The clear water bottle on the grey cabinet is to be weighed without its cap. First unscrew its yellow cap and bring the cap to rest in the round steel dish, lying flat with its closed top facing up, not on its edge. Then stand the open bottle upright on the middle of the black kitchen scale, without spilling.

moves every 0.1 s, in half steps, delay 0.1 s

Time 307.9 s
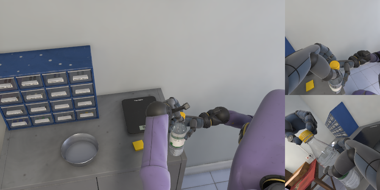C543 R539716429444511418417500556051t516509606i526576607m507576607e644752471 L537693429556582511520500402028t516484605i526441607m507441607e515667327

Lt505459482i500525487m500514495
Lt507454475i500531482m500517493
Lm500517493
Lt508455475i500533481m500520492
hold
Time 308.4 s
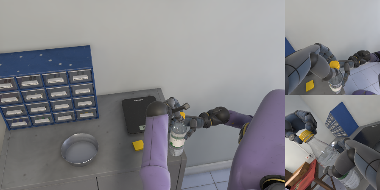C543 R539717429444511418417500556051t517509606i526576607m507576607e644752471 L537693429556582511520500402022t516480605i526442606m507441606e515667327

Lt508455474
hold
hold
hold
hold
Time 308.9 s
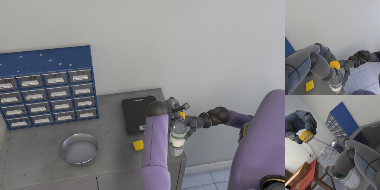C543 R539717429444511418417500556051t517509606i526576607m507576607e644752471 L537693429556582511520500402022t516480605i526442606m507442606e515667327

hold
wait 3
L503498499500494500500
L503498499500486500500
L504498497500484500500
L502498496500484500500
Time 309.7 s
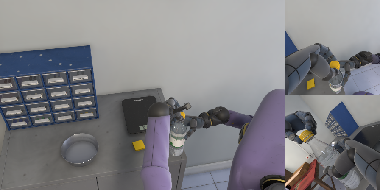C543 R539717429445511418417500556051t517509606i526576607m507576607e644752471 L537693429555582514526500403022t515480605i526442607m507442607e516666326

L501498498500484500500
L503498499500484500500e506480492
L504498497500482500500
L504498497500482500500
L503498499500484500500t513456474i500533479
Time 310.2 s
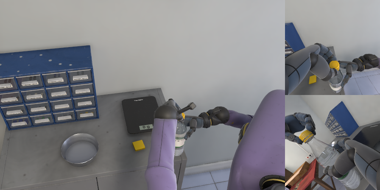C543 R539717429445511417417500555051t517509606i526576607m507576607e644752471 L537693428552582522540499408022t512479604i526442607m507441607e517662322

L503498499500484500500
L503498499502482501500
L503500499503482499500
L504500497501482498500
L503498499500482500500t516456475m500521491
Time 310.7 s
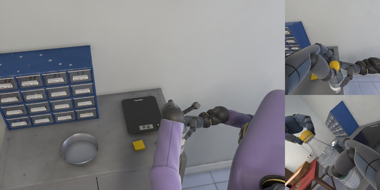C543 R539717429446511417416501555051t516509606i526576607m507576607e644752472 L537693428549582529552499415021t510478604i526441607m507441607e519658320

Rt509549480 L503498499500482500500
L503498499502482501500
L503500499t518456474m500521490
L503500499500494500500
hold
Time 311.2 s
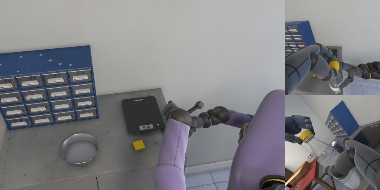C543 R539717429446511417416500555051t517509606i526576607m507576607e644752472 L537693428545582535561500421021t511478604i526441607m507441607e520656319

hold
L503500499500490500500
L503500499500484500500
L503500499500482500500t518456474
L503500499500482500500
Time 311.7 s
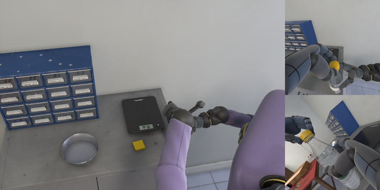C543 R539717429446511417416500554051t517509606i526576607m507576607e644752472 L537692428543582537566500425021t511478604i526441607m507441607e520655319

L503500499500482500500
L504500497500480500500
L505500498500482500500e503486506
R503494499500502500500 L503500499500482500500t519456473i501534478
L503500499499482502500
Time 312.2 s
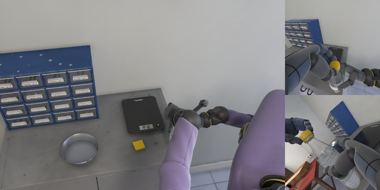C543 R539716429446511417416500555051t517509606i526576607m507576607e644752472 L537692428538582543576499434020t511478604i526442607m507442607e521652319

L503500499500482500500
hold
hold
hold
L506500501502494501500
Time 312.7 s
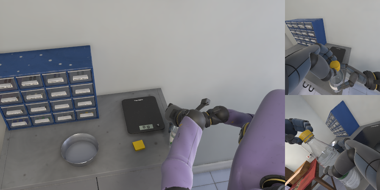C543 R539717429446512416416500554051t516509606i526576607m507576607e644751473 L537692427535582545580499440020t510477604i526442607m507442607e522651320

L511502501502492501500
L512502502502490501500
L511500501499486502500
L509500500500484500500
L506500501502484501500
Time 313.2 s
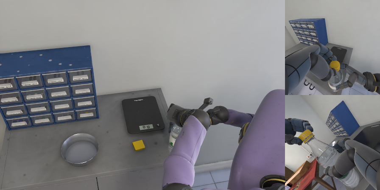C543 R539716429446511416416500554051t515509605i526576607m507576607e644751473 L538693428531583547584499446019t509477603i526442607m507442607e522650322

R501496498 L506502501502482501500
L506502501500482500500
L506500501500484500500i501533478m500519491
L504500500502484501500
Lt502474483i500524485m500512496
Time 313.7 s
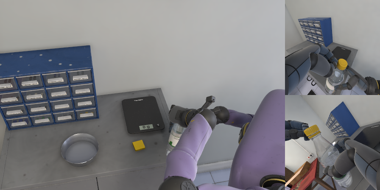C543 R539716429446511417416499555051t519508606i526575607m507575607e645751472 L538693428525582551591499458000t522458598i526453602m507453602e522648325

hold
Lt497512508i500492504m500497504
Lt499510508m500498504
Lt499507506m500500502
Lt500501503m500503501
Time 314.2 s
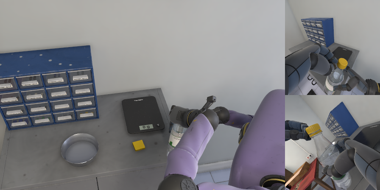C543 R539716429445511417417500556051t520508606i526575606m507575606e645752471 L539693428523582553592500460000t517465604i526451606m507451606e522648326

L504496500496504503500m500504500
Rt504550480i500463486 L503494499494512506500t500507500m500495500
L502492501494520511500t500521500i500481500m500484500e506492494
L502488501491526513500t500527499i500472498m500479500
L502486501490532515500i500475498m500483500
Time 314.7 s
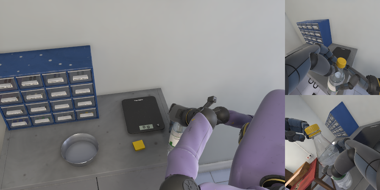C543 R539716429445511417417500556051t520508606i526575606m507575606e644752471 L538692428523585547587503450022t517477606i526439607m507439607e523647325

Rt503550480 L503486499490534515500t500511499i500488499
L501486498489534517500i500498500
L500486500489534517500i500502500
R502496501503500499500 L502486501489534517500
R502496501504500497500 L503486499489534517500i500501500
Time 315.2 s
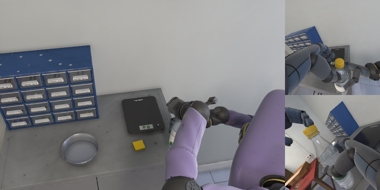C543 R539716429445512417417500555051t519508606i526575606m507575606e644752471 L538689427522593529566508425051t517492605i526426606m507426606e523645323

R504496500507500495500 L504486500489534517500e501494507
R504494500510500494500 L504486500489534517500e501494512
R503492499513500493500t503550480 L504486502489536517500e500496513
R501494498514500491500 L502488501489534517500
R501494498514500491500 L504486502489534517500
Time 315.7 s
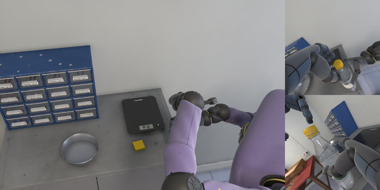C543 R539716429446522419417500555051t518508606i526575606m507575606e642750473 L538686427515598513537507407050t517492605i526427606m507427606e524644325

R503492499514500491500 L505486503489534517500
R504494500514500491500e481490506 L504490505490532515500
R502494501511500492500 L503492506491530513500
R502494501507500495500 L504496505494524511500
R503494499506500497500 L504502502495516509500
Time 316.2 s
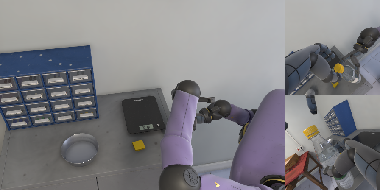C543 R539716429448536422417500556051t518508606i526575606m507575606e637747475 L538684428503600501507501400050t517492605i526427606m507427606e523644331

L504502502
hold
L503498499
hold
hold
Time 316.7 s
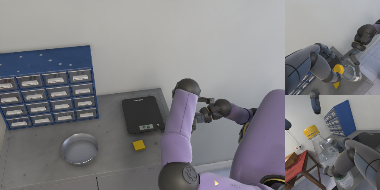C543 R539716429449538423417500556051t518508606i526575606m507575606e636747476 L538685429500600499503499400050t517492605i526427606m507427606e523645333

Rt503550480 L503500499500496500500
L501502498500488500500
L500504500500480500500
L502506501500474500500
L502510501500468500500e513476505
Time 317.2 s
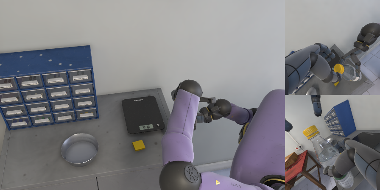C543 R539716429449538423417500556051t517508606i526575606m507575606e636747476 L538686429500600499513499401050t517492605i526427606m507427606e523644332

L500510500499466502500
L503510499499466502500
L503510499500466500500
L503510499500468500500
L501508498500474500500t500494500i500505500m500505500
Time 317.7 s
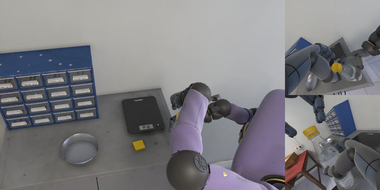C543 R539716429449538423417500556051t517508606i526575606m507575606e636747476 L537690429500600499544499410050t517492605i526427606m507427606e527638335

L503510499500486500500
L503514499i500505500m500505500
L503510499t500496500i500505500m500505500
Lt500496500i500505500m500505500
R503496499 Li500505500m500505500
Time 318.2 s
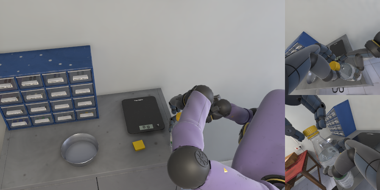C543 R539716429449538423417500556051t517508606i526575606m507575606e636747476 L537693429500600499552499415037t517486605i526434607m507434607e528637337

Lt500497500i500505500m500505500
Lt500496500i500505500m500505500
Lt500501500i500505500m500505500
Li500505500m500505500
Li500505500m500499500
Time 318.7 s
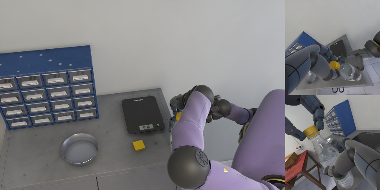C543 R539716429449538423417500556051t517508605i526575606m507575606e636747476 L537693429500600499552499414028t517484606i526441607m507441607e528637337

Li500505500m500498500
Li500506500
hold
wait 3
Lt500498500i500502499m500500499
Lt501479496i500514495m500508497
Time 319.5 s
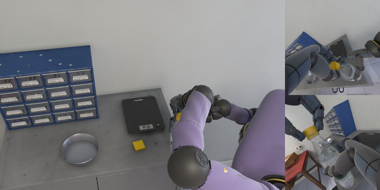C543 R539716429449538423417500556051t517508605i526575606m507575606e636747476 L537693429500600499552499414028t517486606i526443607m507443607e528637337

Lt503462486i500525487m500515494
Lt506452475i500532480m500519491
Lt504456478i500530482m500518492
Lt502462483i500526485m500515493
L504498497501498503500t502458479i500529482m500517492
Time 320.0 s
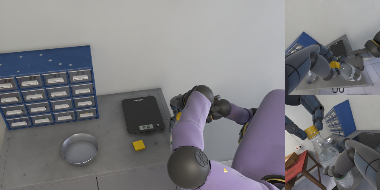C543 R539716429449538423417500555051t517508605i526575606m507575606e636747476 L537693429500600499552499414021t520481605i526445606m507445606e527637337

Lt503455475i500532479m500519491
L505496498
L505498498
L506498497502498501500t502455476
L505498496502492501500
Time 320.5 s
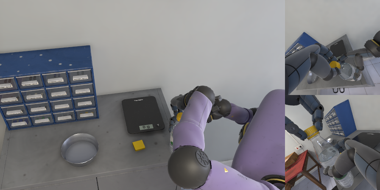C543 R539716429449538423417500555051t516508605i526575606m507575606e636747476 L538693429499600500552500415021t520481605i526445606m507444606e528636337

L504496497502486501500
L504496497501484503500e510486510
L504498497499484502500
L505496498500484500500
L504496497502482501500
